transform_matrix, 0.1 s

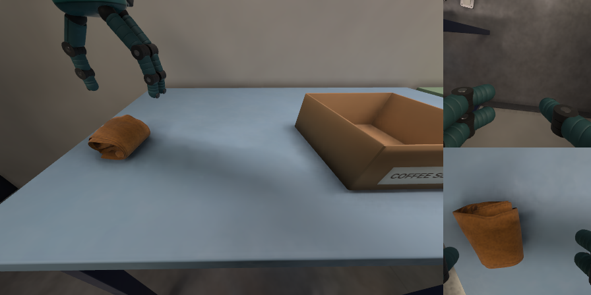R 427 219 123, 2 0 -100, -4 -100 0, 109, tips 0 -64 146, 12 62 147, -12 62 147. L 269 543 203, 0 0 -100, -23 97 0, 41, tips 0 29 146, 12 -28 147, -12 -28 146. Base. Head 9 37. Camera 190 13 189, 79 12 -61, 15 -99 0
right matrix: 0.999 -0.039 0.017 0.427 -0.039 -0.999 0.004 0.219 0.017 -0.004 -1.000 0.123; gripper: 0.109; thumb: 0.000 -0.064 0.146; index: 0.012 0.062 0.147; middle: -0.012 0.062 0.147
left matrix: -0.972 -0.235 -0.004 0.269 -0.235 0.972 0.002 0.543 0.004 0.003 -1.000 0.203; gripper: 0.041; thumb: 0.000 0.029 0.146; index: 0.012 -0.028 0.147; middle: -0.012 -0.028 0.146
base: 0.000 0.000 0.000
head: 0.150 0.650

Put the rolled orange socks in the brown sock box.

right matrix: 0.997 0.005 0.075 0.417 0.005 -1.000 0.004 0.239 0.075 -0.003 -0.997 0.100
left matrix: -0.972 -0.235 -0.004 0.269 -0.235 0.972 0.001 0.543 0.003 0.002 -1.000 0.203; index: 0.012 -0.029 0.146; middle: -0.012 -0.029 0.146
